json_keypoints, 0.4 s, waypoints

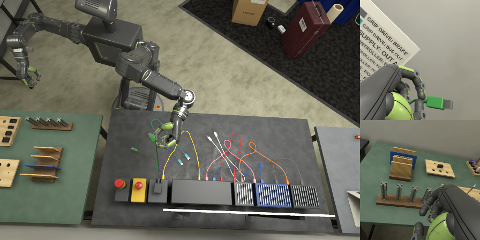R 361 -348 230, 4 38 -93, 100 -7 1, 4, tips 17 33 106, 18 61 108, 6 44 74, -10 40 66, -21 39 59. L 584 445 528, 71 -70 -12, -70 -71 -1, 0, tips 16 -39 106, 24 -50 108, 7 -45 63, -11 -43 56, -22 -41 51. Base. Camera 779 558 1258, -40 -6 -92, -28 96 6
{"right": {"points": [357.1, -393.5, 340.9, 349.3, -347.3, 229.7, 373.2, -348.9, 230.0], "thumb": [17.2, 33.3, 106.4], "index": [18.1, 60.9, 107.9], "middle": [6.3, 43.6, 74.1], "ring": [-9.8, 40.1, 66.0], "little": [-21.5, 39.2, 59.4]}, "left": {"points": [499.3, 528.4, 543.0, 577.0, 437.7, 528.1, 591.1, 451.9, 528.2], "thumb": [15.7, -39.4, 106.4], "index": [23.6, -50.3, 108.2], "middle": [6.8, -44.8, 62.9], "ring": [-10.6, -42.7, 56.2], "little": [-22.0, -41.5, 51.5]}, "base": [0.0, 0.0, 0.000]}

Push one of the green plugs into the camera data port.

{"right": {"points": [356.6, -393.6, 342.0, 349.0, -347.4, 230.9, 372.9, -349.0, 231.2], "thumb": [17.2, 33.2, 106.4], "index": [17.8, 60.7, 107.0], "middle": [5.9, 43.8, 74.3], "ring": [-10.1, 40.5, 65.8], "little": [-21.1, 39.2, 59.0]}, "left": {"points": [499.4, 528.7, 540.2, 577.0, 437.7, 526.1, 591.1, 451.9, 526.2], "thumb": [18.7, -49.4, 100.5], "index": [21.6, -41.3, 102.2], "middle": [6.8, -44.8, 62.7], "ring": [-10.0, -42.1, 57.6], "little": [-22.0, -41.5, 50.5]}, "base": [0.0, -0.5, 0.000]}
